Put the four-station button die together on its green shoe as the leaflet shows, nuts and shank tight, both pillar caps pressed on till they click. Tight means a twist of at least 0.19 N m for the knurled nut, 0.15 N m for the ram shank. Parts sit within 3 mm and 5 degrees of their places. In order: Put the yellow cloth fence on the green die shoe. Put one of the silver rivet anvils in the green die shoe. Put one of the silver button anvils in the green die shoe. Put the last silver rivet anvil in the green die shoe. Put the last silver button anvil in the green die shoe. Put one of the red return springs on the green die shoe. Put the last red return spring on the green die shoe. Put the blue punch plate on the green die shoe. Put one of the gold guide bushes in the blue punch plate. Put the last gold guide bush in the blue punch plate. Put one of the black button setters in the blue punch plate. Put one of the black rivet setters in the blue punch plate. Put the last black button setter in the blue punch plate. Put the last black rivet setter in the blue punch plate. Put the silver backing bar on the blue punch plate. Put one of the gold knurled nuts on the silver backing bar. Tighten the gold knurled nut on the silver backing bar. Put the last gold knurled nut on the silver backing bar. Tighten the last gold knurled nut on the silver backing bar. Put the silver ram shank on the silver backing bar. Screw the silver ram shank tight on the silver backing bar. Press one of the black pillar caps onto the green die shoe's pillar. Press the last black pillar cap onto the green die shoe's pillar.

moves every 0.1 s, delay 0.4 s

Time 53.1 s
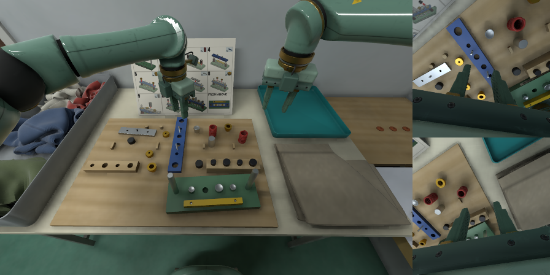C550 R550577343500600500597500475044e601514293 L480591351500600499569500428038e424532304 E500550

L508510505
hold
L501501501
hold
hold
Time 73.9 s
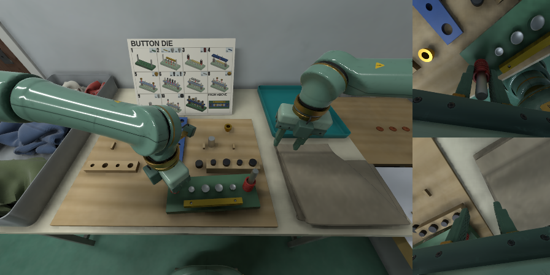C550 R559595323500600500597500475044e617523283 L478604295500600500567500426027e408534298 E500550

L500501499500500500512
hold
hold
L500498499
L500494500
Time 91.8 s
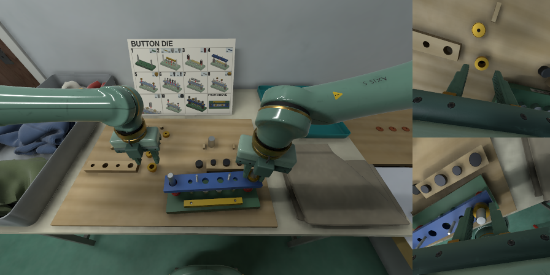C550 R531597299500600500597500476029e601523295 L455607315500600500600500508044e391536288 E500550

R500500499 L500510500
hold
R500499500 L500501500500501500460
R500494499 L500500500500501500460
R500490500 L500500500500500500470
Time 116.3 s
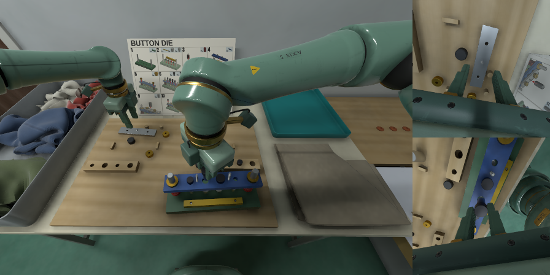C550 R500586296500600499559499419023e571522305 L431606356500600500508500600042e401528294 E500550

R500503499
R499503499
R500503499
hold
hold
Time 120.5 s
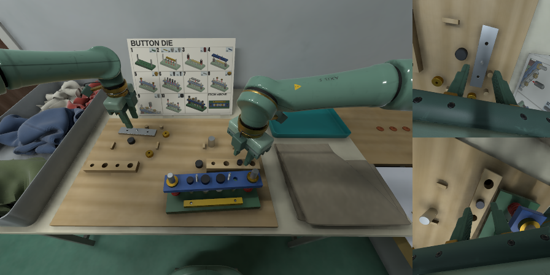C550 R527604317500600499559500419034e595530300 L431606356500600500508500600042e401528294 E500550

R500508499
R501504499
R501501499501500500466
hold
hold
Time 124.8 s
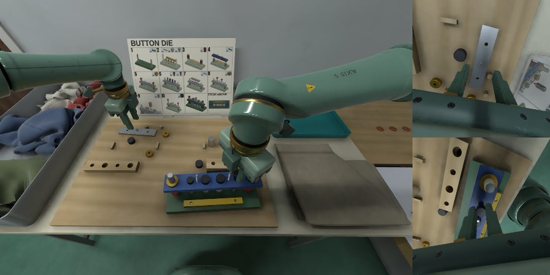C550 R520594297500600500555500417016e591524301 L431608357500600500508500600042e401530295 E500550

R499501499500500500514 L499509500
R500500499500500500512 L500504500
L500501500500500500460
L500500500500500500460
L500500500500500500469
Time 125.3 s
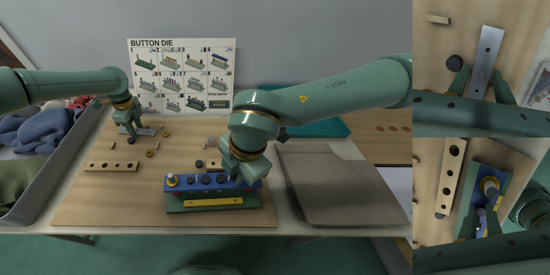C550 R520598297500600500555500417016e590527301 L431619357500600500508500600042e403536296 E500550

hold
R500499500
R500495499
R500488499 L500499499
R501480502 L500495499
R503472506500500500511 L502489498
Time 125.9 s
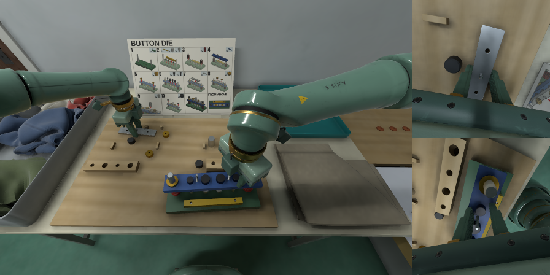C550 R520598297500600500555500417028e590527301 L431620357500600500508500600031e403537296 E500550

R508464516500499500500 L508477493
R514462526500498500500 L517467486500499500500e494474494
R522470539500496500500 L528459475500498500500e495467494
R529481549500496500500 L538454466500497500500e498464494
R533490554500496500500 L546449460500497500500e501460492
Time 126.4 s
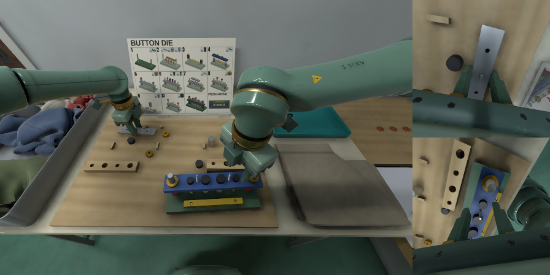C550 R521588299500600500555500417039e592523300 L432617356500600500508500600032e403536296 E500550

R533496555500495500500e507499496 L549447457499497500500e509458493
R533499555501495499500 L550454456499497500500e517460496
R534499553501496499500 L551465456499497500500e521466498
R531500549501496499500 L552480457499497499500e527474502
R526502543501496499500 L553492458499497499500e532482506
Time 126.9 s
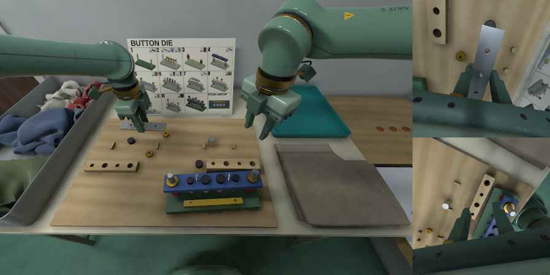C550 R533576323499600499561500421039e599515294 L450595341500600501503499600032e400519292 E500550

R517502532 L553498458499497500500e538484507
R509501520 L553499457499497500500e543484506
R503501509501499500500 L551499456e545486504
L548500458500498499500e545487501
L540503464500497499500
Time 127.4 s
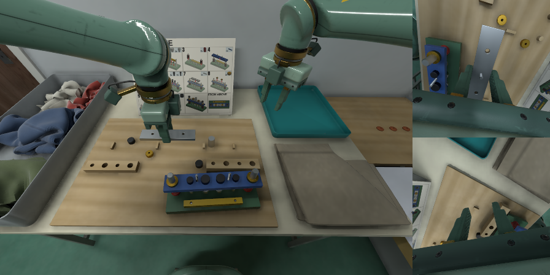C550 R549576349500600499567499426039e598516295 L477583319500600501498499600032e412504292 E500550

L530505471
L518506482
L509505491
L503503497
hold
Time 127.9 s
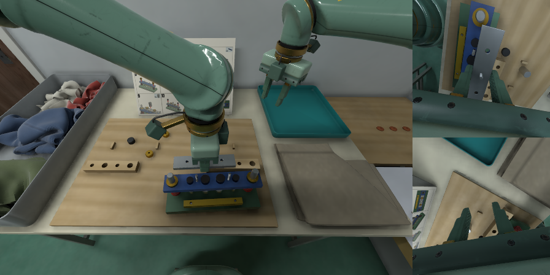C550 R550577352500600499568500426039e595517297 L501584300499600500493500600032e435496294 E500550

R500499499
hold
L500499499
L500501499
L500503499
L500504500
L500503500
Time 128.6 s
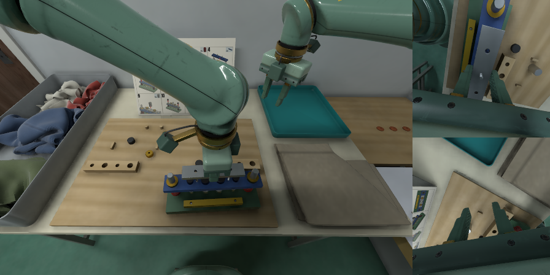C550 R550577352500600500568500426039e596516296 L504587296500600500493500600032e441497295 E500550

L499502500
L499502499
L500503499
L500503499
hold
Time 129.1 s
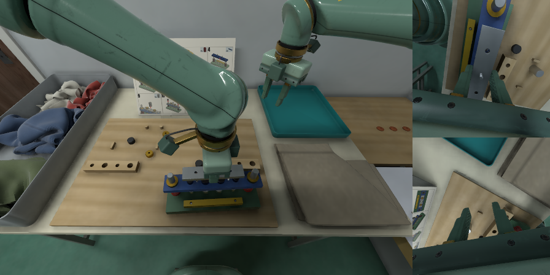C550 R550577352500600499568500426039e596516296 L504589297500600500493500600032e441498295 E500550

L500504500
hold
hold
L501499499
L501495499
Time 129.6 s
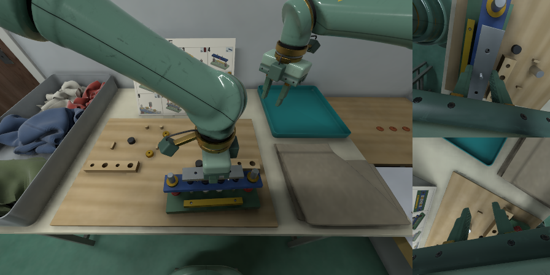C550 R550577352500600500568500426039e596517297 L504590297500600500493500600032e441498296 E500550

L501493499
L501492499
hold
hold
hold
L500501499500499500500
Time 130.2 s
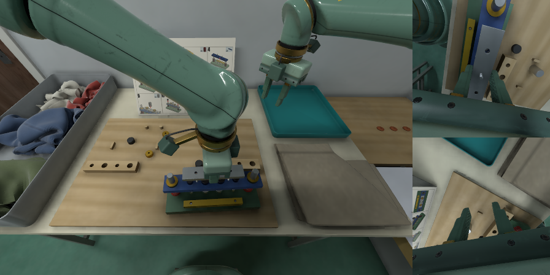C550 R550577352500600499568500426039e596516296 L504588296500600500493500600032e441498295 E500550

L500503499
L500504499
L499503499
L499502499
L500502500
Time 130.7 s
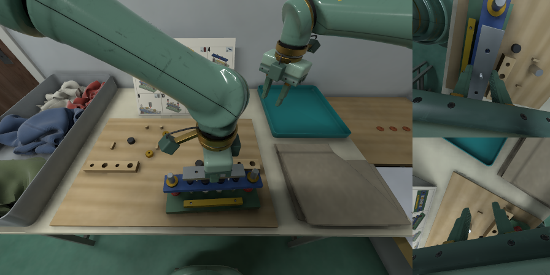C550 R550577352500600500568500426039e596516296 L505588296500600500492500600032e441498295 E500550

hold
hold
hold
L499504499
L499509499
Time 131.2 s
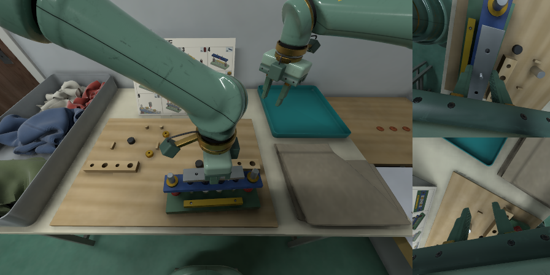C550 R550577352500600500568500426039e596516296 L505590297500600500492500600032e442499296 E500550

L499509500
L499505500
L499502499
L499502499500500500514
L499501499500500500510
hold
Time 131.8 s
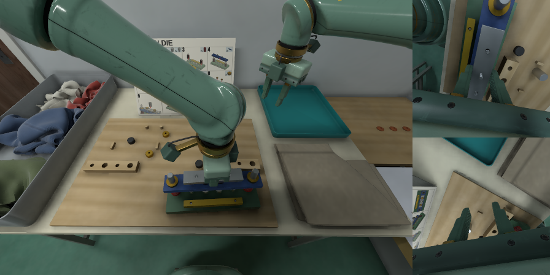C550 R550577352500600499568500426039e596516296 L504594296500600500492500600032e443501297 E500550

hold
L500499500
L500494500
L499489500
L498482503500499500500
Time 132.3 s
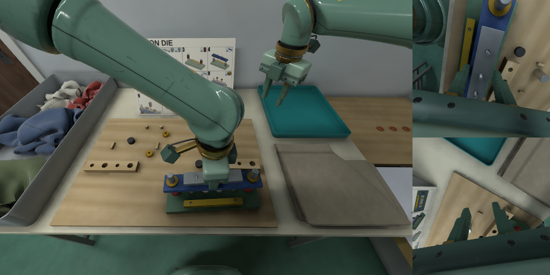C550 R550577352500600500568500426039e596517297 L504595296500600500492500600042e442501297 E500550

L495478508500496500500
L485482520500489500500
L475490532500481500500
L466497544500475501500e476498497
L462502551500471501500e475505500
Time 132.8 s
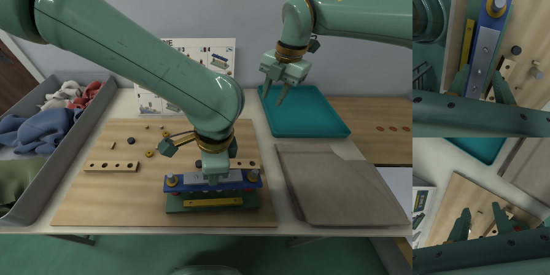C550 R550577352500600500568500426039e596517297 L504589298500600500491500600042e441499296 E500550

L460512554500469500500e471520506
L459523554500469500500e471534511
L458531554500469500500e477539512
Re499500500 L458534554501470501500e482541511
L459532550501471501500e486541509
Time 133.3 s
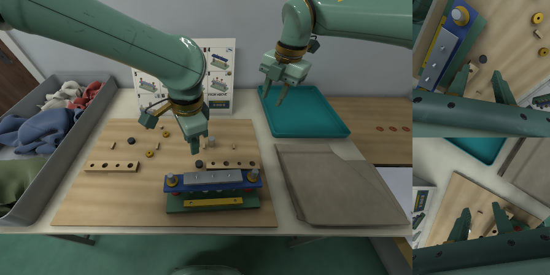C550 R550577353500600500568500426039e596517297 L488587318500600500452500588042e429498295 E500550

L462526545501474501500e490536506
L472518533501480500500
L483510521502488500500
L493504510502494501500
L498500503501498501500
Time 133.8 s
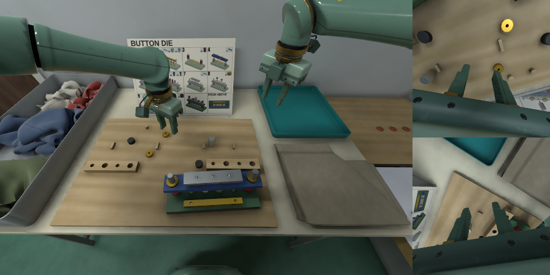C550 R550577352500600500568500426039e596517297 L466602346500600499413501550042e418518300 E500550

L500499500
hold
L501500499
L501503500
L501508501
